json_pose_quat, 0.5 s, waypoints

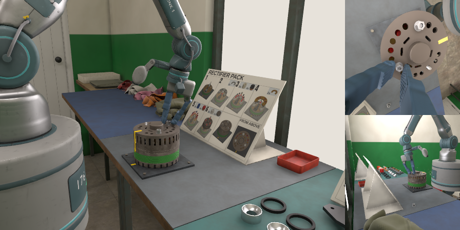R 402 246 133, -25 7 -97, -93 25 26, 17. Camera 328 -632 399, 10 96 -27, 99 -11 0
{"arm": {"position": [0.402, 0.246, 0.133], "rotation": [0.078, 0.602, -0.788, -0.103], "gripper": 0.017}}

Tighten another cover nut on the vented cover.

{"arm": {"position": [0.397, 0.241, 0.133], "rotation": [0.107, 0.812, -0.568, -0.076]}}
